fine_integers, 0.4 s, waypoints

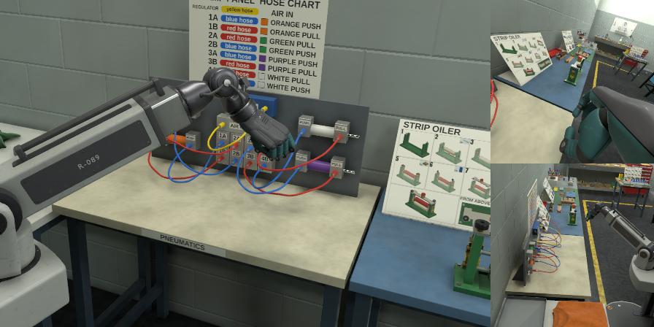R 562 -353 274, 37 8 -93, 14 -99 -3, 6, tips 17 30 104, 18 65 105, 6 36 87, -8 32 78, -18 32 70. Base. Camera -457 -867 719, 80 47 -38, 52 -85 4
56235,-35317,27448,-30226,-1969,-5862,565,1702,2998,10428,1834,6532,10497,632,3594,8688,-827,3177,7811,-1830,3227,7048,0,0,0

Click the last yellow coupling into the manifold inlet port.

49662,-43546,27769,-30484,-2283,-5686,555,1694,2995,10380,1833,6515,10496,622,3614,8626,-825,3149,7722,-1801,3230,7064,7,3,1
